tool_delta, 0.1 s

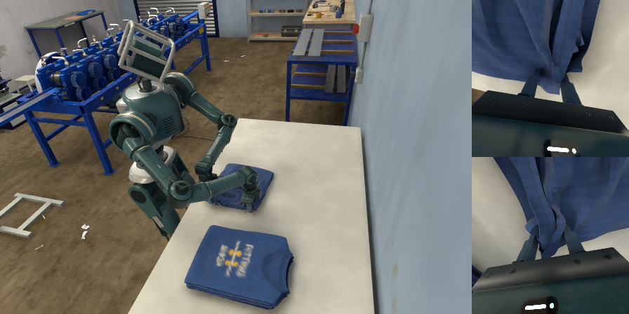R 6 1000 1011, 5 99 15, 34 -15 93, 48. L -181 1000 1078, 7 98 18, -35 19 -92, 40. Base. Camera 1817, -4 58 81, 100 7 0

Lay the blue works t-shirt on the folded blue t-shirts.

R500503502498500500494 L501497503503501500496
